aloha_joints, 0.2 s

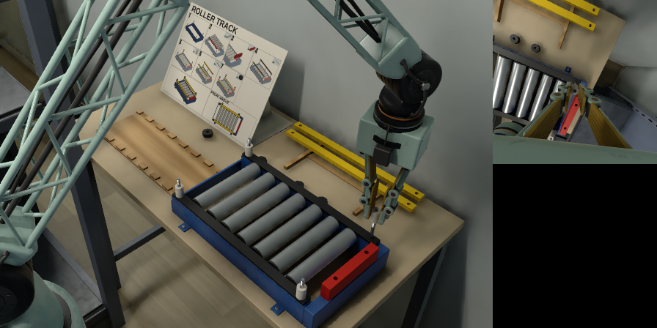R joints 22 33 103 0 44 -37, 721 -285 160, 0 0 -100, 26 -97 0, 19. Torso joints 55. Camera -42 -694 990, 52 55 -65, 73 -68 0
[0.391, 0.570, 1.805, -0.002, 0.767, -0.652, 0.11, 0.055]

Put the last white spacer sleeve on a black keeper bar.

[0.390, 0.580, 1.807, -0.002, 0.755, -0.651, 0.06, 0.055]
